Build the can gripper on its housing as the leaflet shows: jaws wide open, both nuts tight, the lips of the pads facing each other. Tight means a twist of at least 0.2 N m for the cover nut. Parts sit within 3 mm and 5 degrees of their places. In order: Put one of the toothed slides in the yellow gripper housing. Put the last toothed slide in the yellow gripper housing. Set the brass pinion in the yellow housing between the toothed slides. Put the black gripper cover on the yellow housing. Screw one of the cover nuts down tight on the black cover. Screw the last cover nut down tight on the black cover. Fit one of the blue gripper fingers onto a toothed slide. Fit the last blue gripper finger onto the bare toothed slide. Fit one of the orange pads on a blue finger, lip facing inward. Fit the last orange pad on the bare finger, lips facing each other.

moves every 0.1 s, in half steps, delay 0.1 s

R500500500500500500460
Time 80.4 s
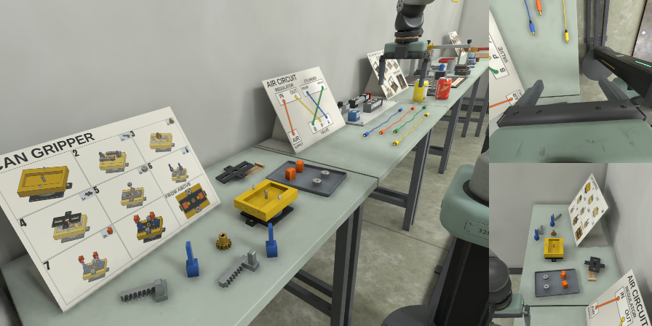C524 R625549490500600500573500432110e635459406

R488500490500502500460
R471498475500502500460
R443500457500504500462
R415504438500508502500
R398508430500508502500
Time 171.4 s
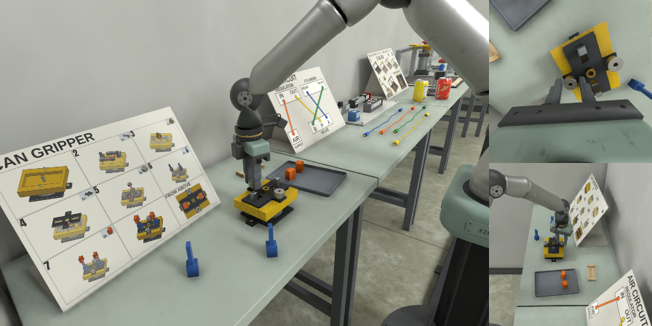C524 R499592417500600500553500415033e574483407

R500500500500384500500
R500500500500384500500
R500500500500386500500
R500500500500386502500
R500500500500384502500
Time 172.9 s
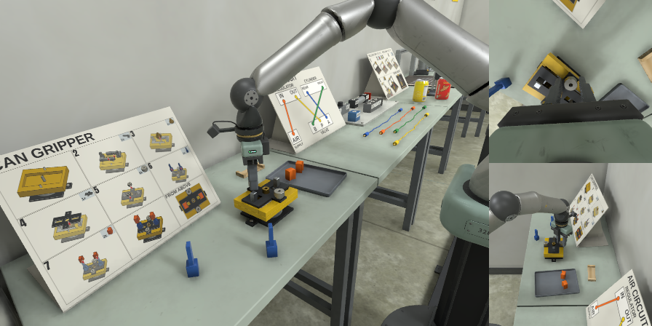C524 R499592417500600500493500600033e579492431

hold
hold
hold
R500500500498508500500
R500500500498550500500
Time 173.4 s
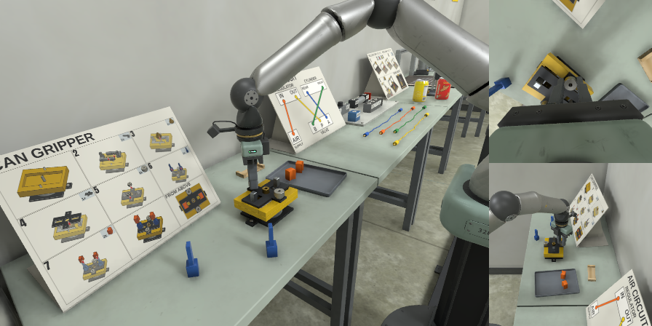C524 R499592417500600500494500600024e579492431

R500502500500594500500e497486476
R500502498500612500500
R500502498500616500500
R500502498500616500500
R500502498500616500500
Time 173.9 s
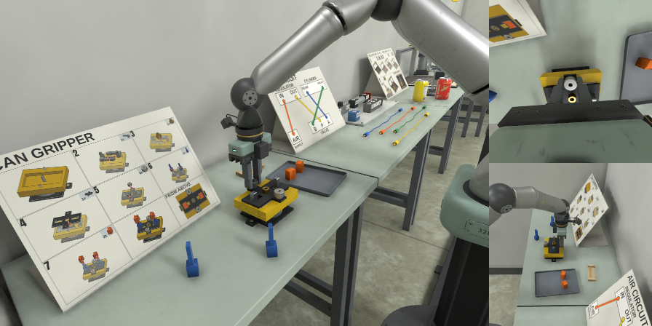C524 R499592417499600500576500564024e578488425

R500502498500616500500
R500502498498616500500
R500502498498616500500
R500502498500614500500
R500502498500614500500e493494470
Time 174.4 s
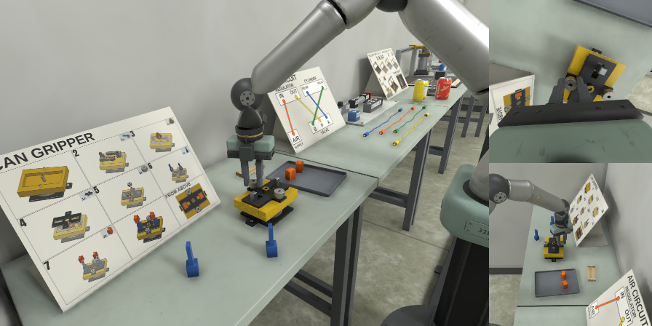C524 R499592417499600500591501459024e576484414

R500502498500616500500
R498502498498614500500
R498502498498614500500
R498502500500616500500
R500502500500616500500
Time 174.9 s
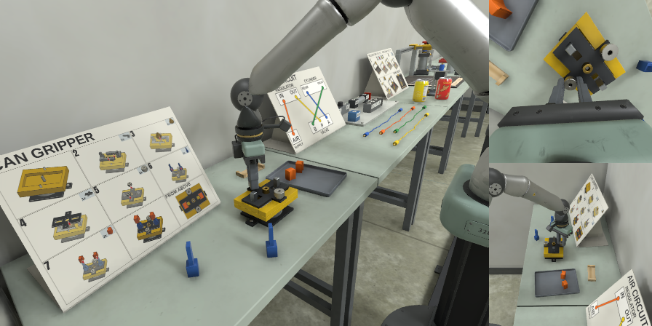C524 R499592417500600500504500400023e574483404

R500502500500614500500
R500500500500616500500
R500500500498616500500e493502472
R500502500498616500500
R500502500500616500500
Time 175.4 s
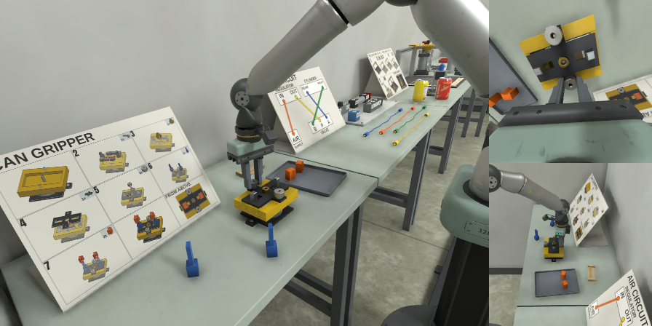C524 R499592417500600500412500453023e571483395

R500502500500614500500
R500502500500614500500
R500502500500616500500
R500502500500616500500e493508470
R500502500500616500500
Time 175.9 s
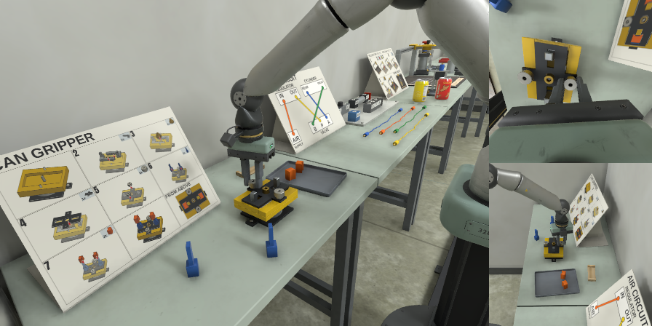C524 R499592417499600500419500559023e569485385

R500502500500616500500
R500502500500614500500
R500502500500616500500
R500502500500608498500
R500500500500566498500
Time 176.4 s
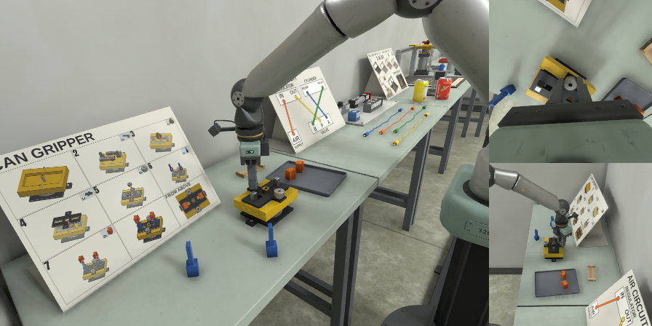C524 R499592417499600500517500599023e566488375

R500500500500522500500
hold
hold
R500500500500498500510
hold
hold
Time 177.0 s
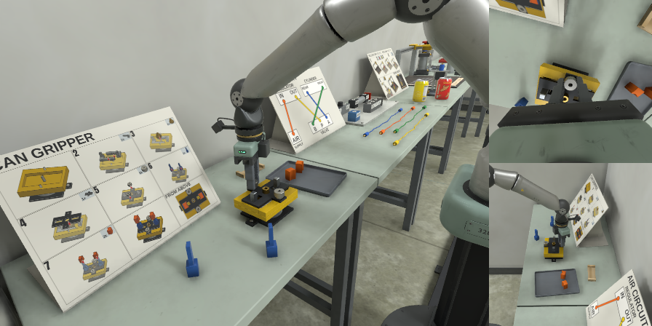C524 R499592417500600500535500594025e565490372

hold
R500500500500474500500
R500502500500426500500
R500500500500394500500
R500500500500386500500
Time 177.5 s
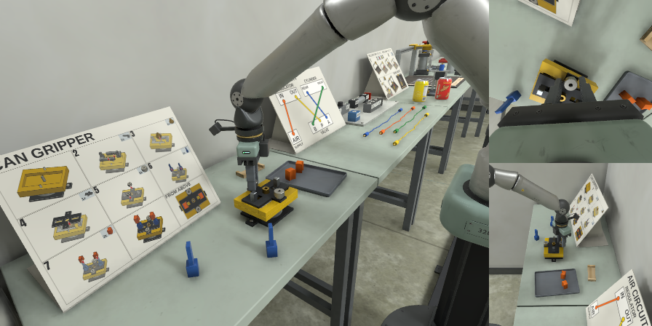C524 R499592417500600500509500600033e566489374

R500500500500384500500e511484542
R500500500500384500500
R500498500500384500500
R500500498500384500500
R500500500500386500500
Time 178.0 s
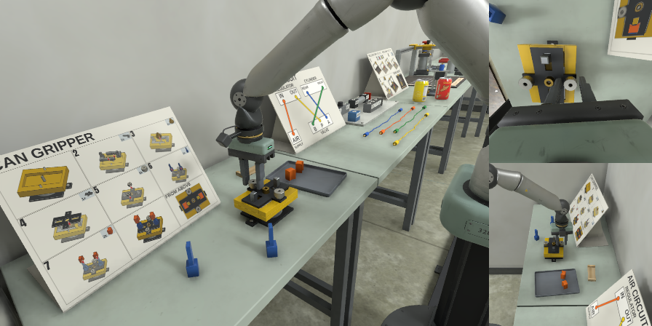C524 R499592417500600500414500551033e569485385

R500500500500386500500
R500500500500384500500
R500500500500384500500
R500500500500386500500
R500500500500384500500e509498542
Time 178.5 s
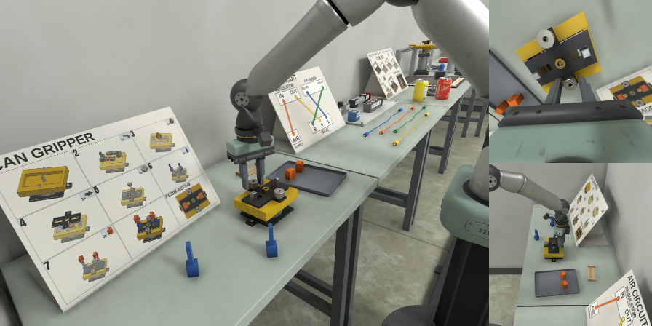C524 R499592417499600500416500445033e571483394

R500500500500384500500
R500500502500384500500
R500500500500384500500
R500500500500386500500
R500500500500384500500
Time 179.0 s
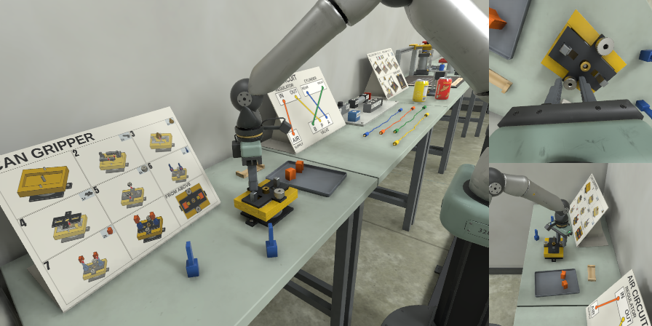C524 R499592417499600500513500401033e574483404

R500500500502384500500
R500500500502386500500
R500500498500384500500e509510540
R500500500500384500500
R500500502500386500500
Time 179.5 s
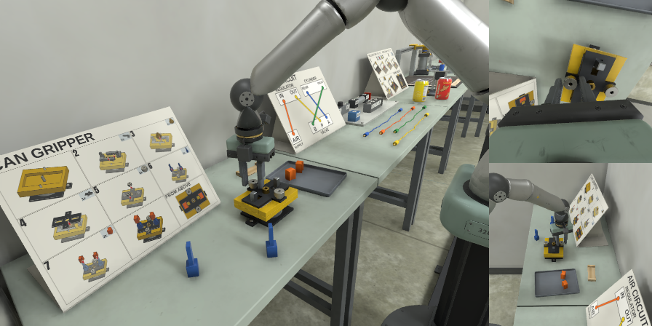C524 R499592417500600500595500468033e576485414

R500502500500384500500
R500502500500384500500
R500500500500412500500
R500500500500460500500
R500500500
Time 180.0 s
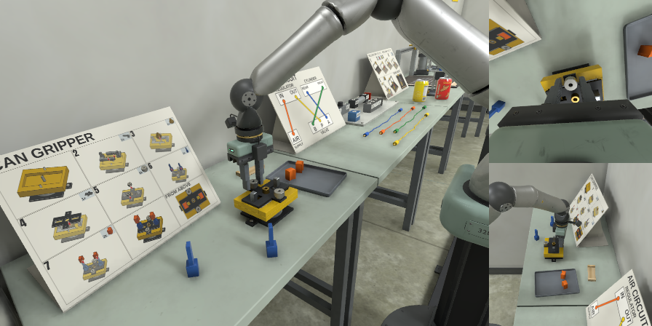C524 R499592417500600500576500565033e577488423

R500500500500500500500
hold
R500500500500500500466
hold
hold
hold
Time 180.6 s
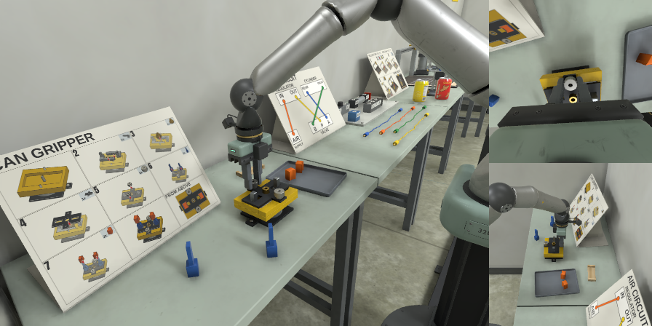C524 R499592417500600500573500569024e577488424

R500500498500528500500
R500500498500574500500
R500500498500606500500e495488472
R500500498500614500500
R500500498500616500500
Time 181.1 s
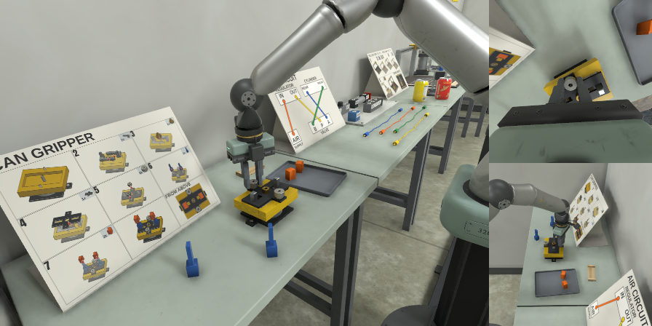C524 R499592417500600500596500526024e577486420

R500500498500616500500
R500500498500616500500
R498500498500616500500
R498500498500616500500
R498500498500614500500
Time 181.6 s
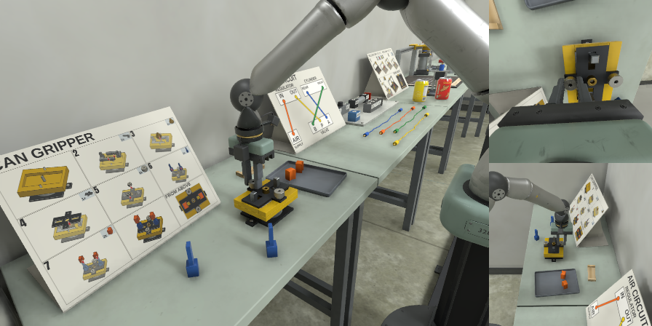C524 R499592417500600500566500424024e575484409

R498500498500616502500
R498500500500616502500e495498472
R498500500500616500500
R498500500500616500500
R498500500500616500500
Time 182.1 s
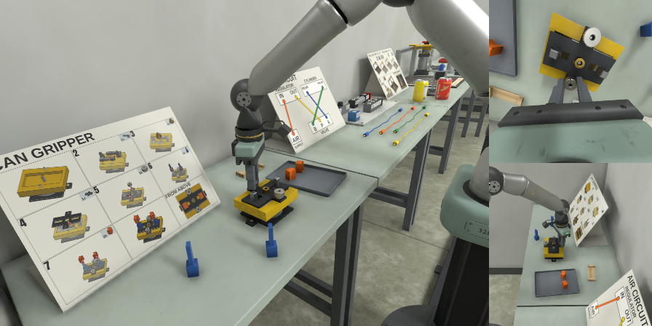C524 R499592417500600500461500408023e573483400

R498500500500616500500
R498500500500616500500
R500500500500616502500
R500500500500616500500
R500500500500616500500
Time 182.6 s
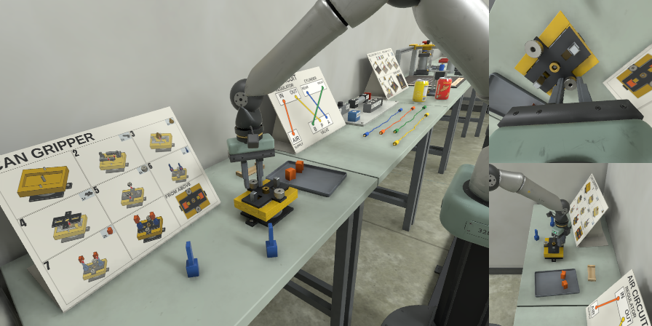C524 R499592417500600500400500495023e570484390

R500500500500616500500e493506470
R500500500500616500500
R500500500500616500500
R500500500500614500500
R500500500500616500500
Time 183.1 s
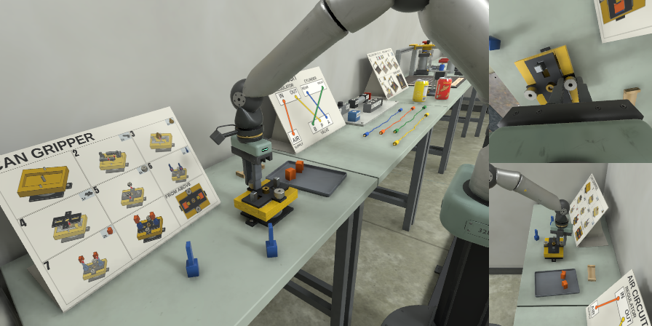C524 R499592417500600500452500588023e567486380

R500500500500616500500
R500500500500590500500
R500500500500544500500
hold
hold
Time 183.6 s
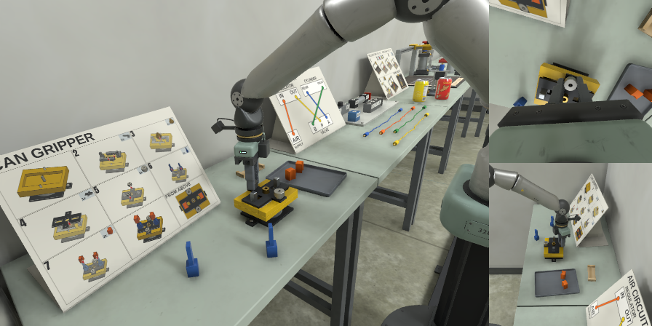C524 R499592417499600500534500594024e565490372

R500500498500502498510
hold
R500500500500500500500
hold
R500498500
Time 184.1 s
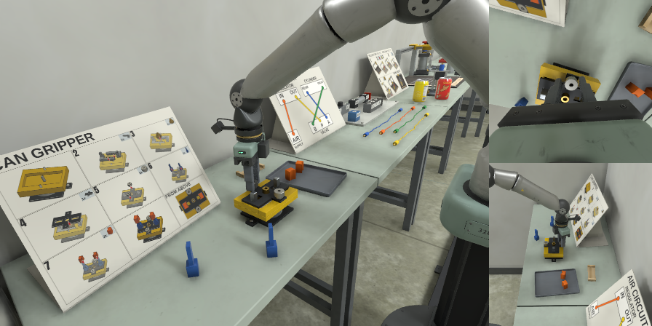C524 R499592417500600500535500594034e565490372

R498488496500496500500
R494476490500488500500
R479468463500462500500
R462466435500434500500
R450476413500414500500
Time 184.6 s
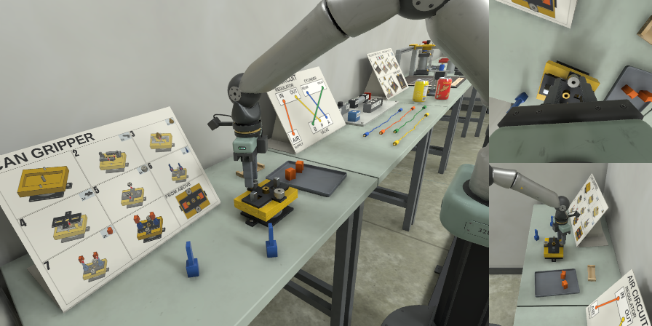C524 R497588414500600500521500598034e567488372

R446488409500404500500
R442496405500400500500
R442498403500400500500
R442500405500402500500
R444504403500400500500
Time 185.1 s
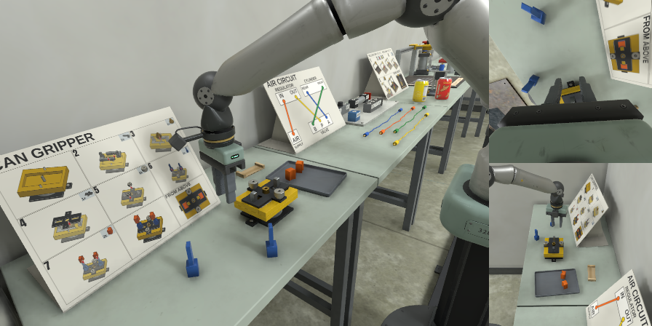C524 R482584388500600500436500577034e564492368

R444510405498400500500
R446514411498406500500
R460516433500428500500
R475514455500454500500
R487508478498478502500
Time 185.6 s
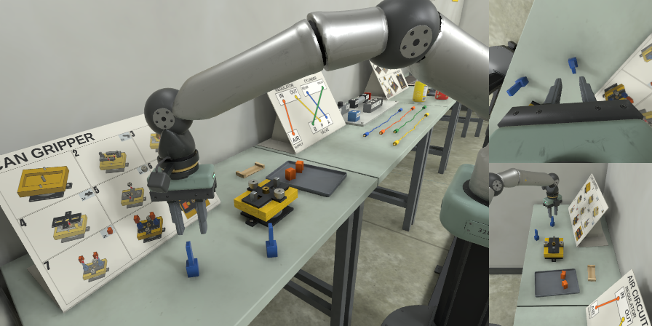C524 R468587364501600501400501499034e555506365

hold
R500500500500500500500
hold
R500500500500500500500
hold
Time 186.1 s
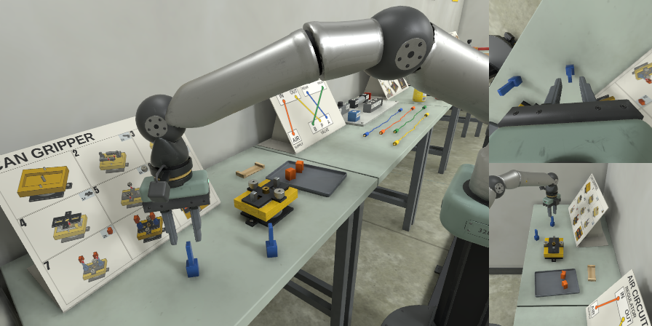C524 R466588361500600500401500489034e554509365

hold
hold
R502510500
R502522500500498500500
R500534500
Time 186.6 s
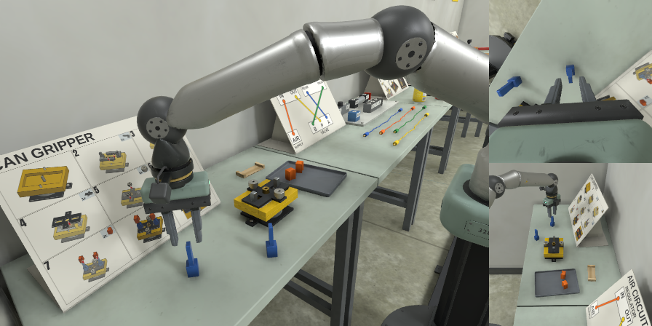C524 R466589361500600500401500489034e554509365

R500542500500498500500
R500542500
R500536500
R500526500
R500514500
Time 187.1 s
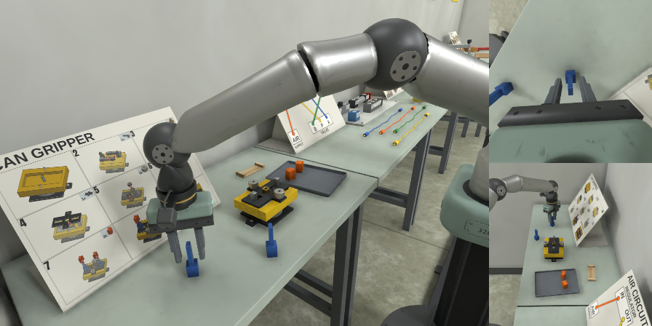C524 R466599361500600500401500487034e552513364

R500506500
hold
hold
hold
R500498500500500500466
hold
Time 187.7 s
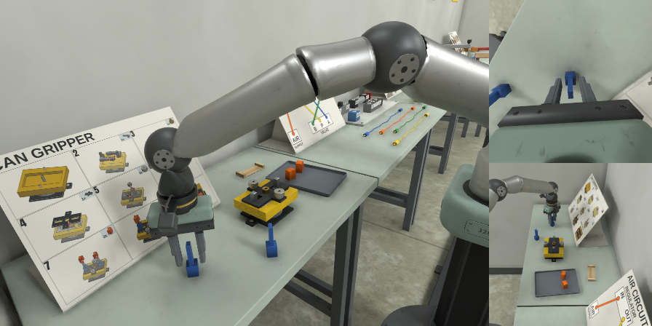C524 R466601361500600500401500487034e552514364

hold
hold
R502494502
R504484504500498500500
R516468520500490500500
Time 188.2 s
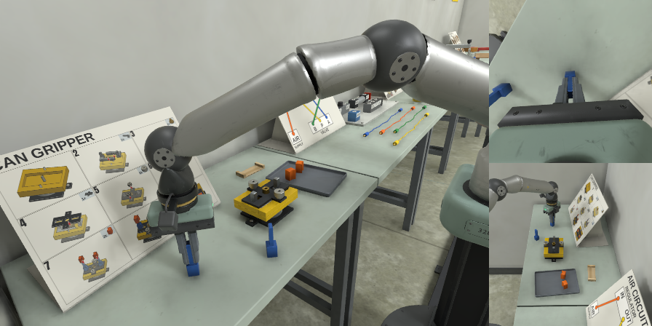C524 R466600361500600500401500487007e552513364

R535452545500478500500e529434529
R552444565500470500500
R562446575500464500500
R568452582500460498500
R570456586500458498500
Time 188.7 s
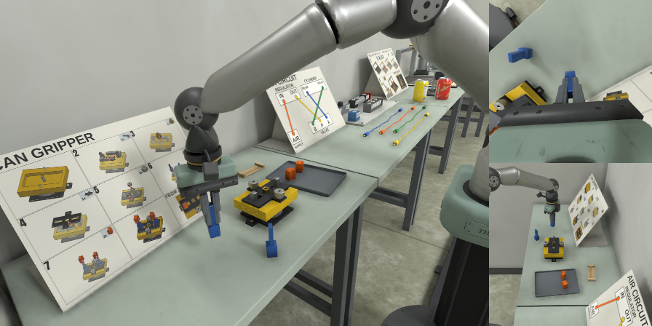C524 R479587376499600500408499462007e561495372

R570460586500458498500
R570466588500458500500
R560476575500464500500
R543488553500474498500
R523498531502484498500
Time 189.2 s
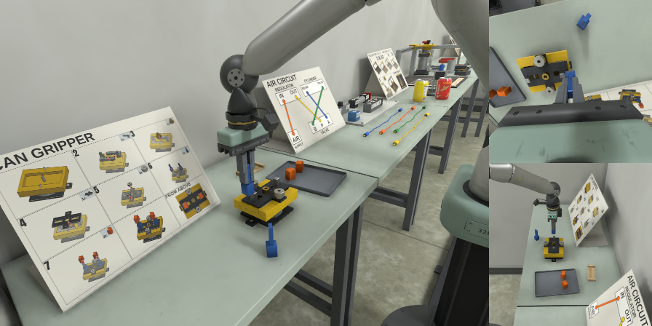C524 R497578398499600499428499431007e576478385

R510502512
R502500502500498500500
hold
hold
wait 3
R500506500
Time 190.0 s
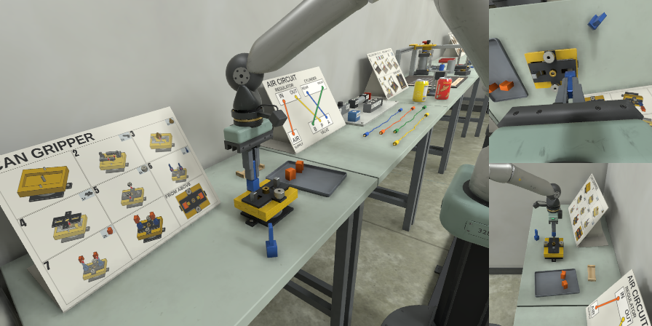C524 R499578401500600500432500427007e578477387

R500512500
R500516500
R500520500
R500522500
R500524500
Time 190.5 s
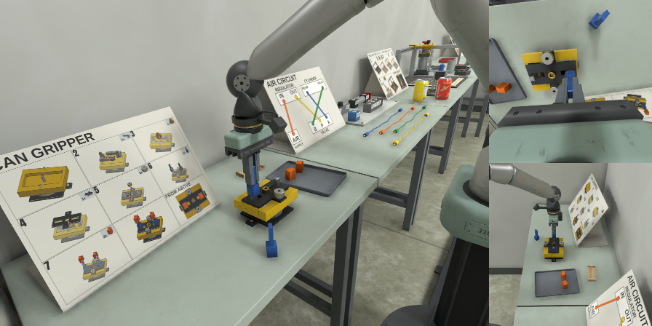C524 R499582401500600500432500427007e577478387

R500522500
R500522500
R500520500
R500526500
hold
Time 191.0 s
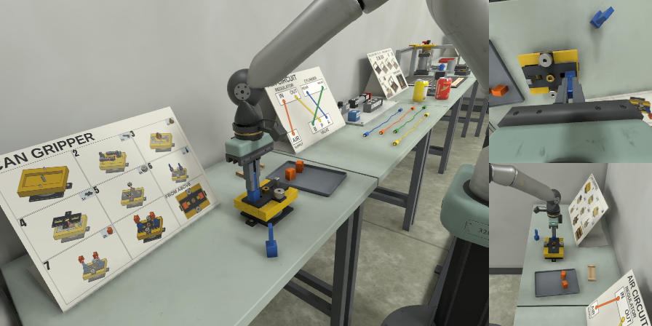C524 R499585401500600500432500427007e575479387

R500524498
hold
hold
R500508498
R500496498
R500494498
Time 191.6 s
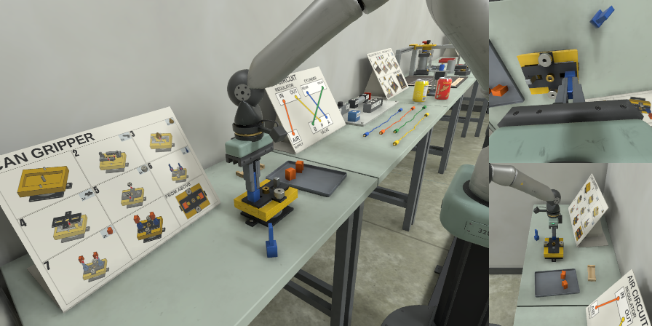C524 R499585401500600500431500427007e575479386

R500494500
hold
hold
R500494498500500500525
hold
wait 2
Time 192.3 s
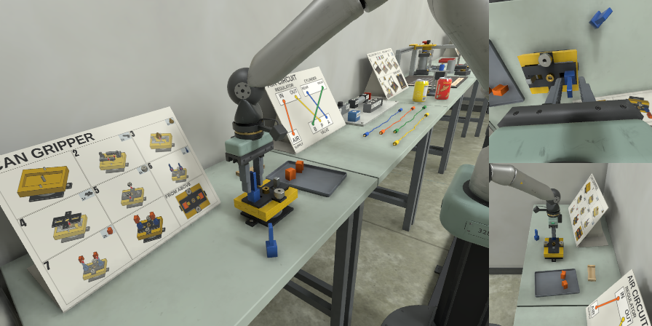C524 R499584401499600500431500427032e575479386

R500494502
R500482500
R502462498500502500500
R502440494500504500500
R507436474500520500500
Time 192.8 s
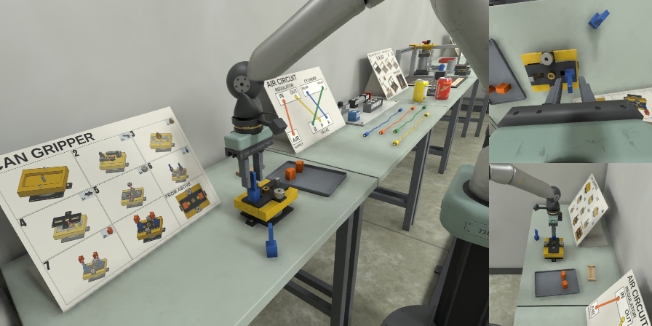C524 R499580401500600500431500428032e577477386

R513448440498544500500
R520476412500562498500
R524510401500572498500e517490454
R524544405500570500500
R520570422500560500500
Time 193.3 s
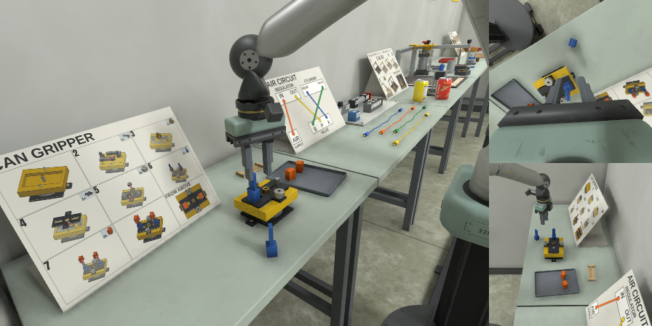C524 R503571383500600500407500464032e584472377

R513576446500540500500
R507564472500522500500
R502538490
R502518496498502500500
hold
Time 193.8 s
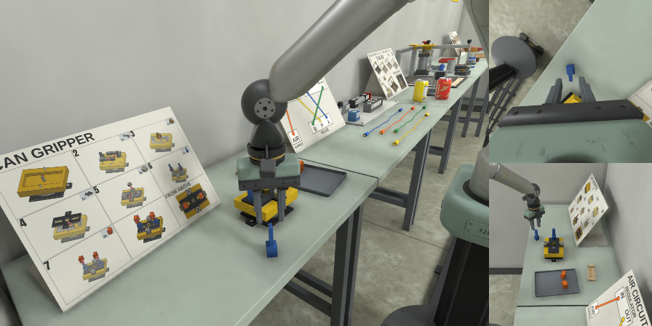C524 R506587370500600501400500497032e580476369

hold
hold
hold
R498508502
R498520502500498500500
